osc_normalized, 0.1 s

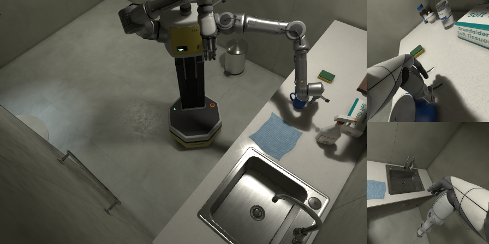R 480 90 629, 0 0 -100, 100 0 0, 104, tips 9 -10 133, 25 112 135, 7 113 135, -11 113 131. L 449 773 59, 0 0 -100, 70 -71 0, 13, tips 16 -30 122, 18 -71 124, 7 -47 80, -11 -43 71. Camera 1324 -28 1404, -52 -4 -86, 7 99 -9

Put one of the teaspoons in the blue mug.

[0.000, 0.000, 0.000, 0.000, 0.000, 0.000, -1.00, 0.000, 0.000, 0.000, 0.000, 0.000, 0.000, 0.000, 0.000, 0.000, 0.000, 0.000, 0.000, -0.003, 0.007, -0.053, 0.000, 0.000, 0.000, 0.75, 0.000, 0.000, 0.000, 0.000, 0.000, 0.000, 0.000, 0.000, 0.000, 0.000, 0.000, 0.000]
